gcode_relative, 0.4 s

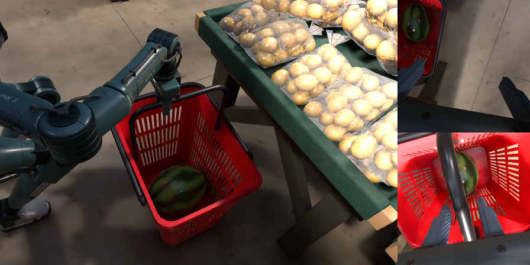R 475 -321 648, 0 0 -100, 6 100 0, 38. L 481 -8 839, 0 0 -100, 0 100 0, 110. Camera 222 -820 1271, 38 47 -79, 86 -50 11

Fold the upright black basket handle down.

T1 G91 G1 X0.0 Y0.0 Z0.0 A0.0 B0.0 C0.0 S32.0
